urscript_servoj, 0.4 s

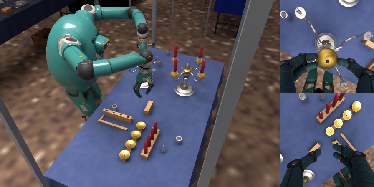R joints 81 82 -70 97 -82 92 3, 444 -384 1003, -6 -6 -100, -86 -50 8, 30, tips 0 -24 145, 12 23 146, -12 23 146. L joints 87 35 -67 98 -95 91 -3, 427 12 962, 3 -5 -100, 13 -99 5, 44, tips 0 32 131, 12 -30 131, -12 -30 131. Torso joints 487. Base. Camera 500 -1387 1883, -5 75 -66, 100 6 -2
servoj([1.4210, 1.4298, -1.2179, 1.6919, -1.4366, 1.6116, 0.0507]) # right
rq_move(195) # right
set_thumb([0.000, -0.024, 0.145]) # right
set_index([0.012, 0.023, 0.146]) # right
set_middle([-0.012, 0.023, 0.146]) # right
servoj([1.5203, 0.6189, -1.1706, 1.7171, -1.6495, 1.5893, -0.0518]) # left
rq_move(166) # left
set_thumb([0.000, 0.032, 0.131]) # left
set_index([0.012, -0.030, 0.131]) # left
set_middle([-0.012, -0.030, 0.131]) # left
set_torso([0.487])
set_base([0.000, 0.000, 0.0000])

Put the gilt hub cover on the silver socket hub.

set_index([0.012, 0.023, 0.147]) # right
set_middle([-0.012, 0.023, 0.147]) # right
servoj([1.5133, 0.6206, -1.1739, 1.7194, -1.6552, 1.5840, -0.0532]) # left
rq_move(196) # left
set_thumb([0.000, 0.016, 0.122]) # left
set_index([0.012, -0.017, 0.127]) # left
set_middle([-0.012, -0.017, 0.127]) # left
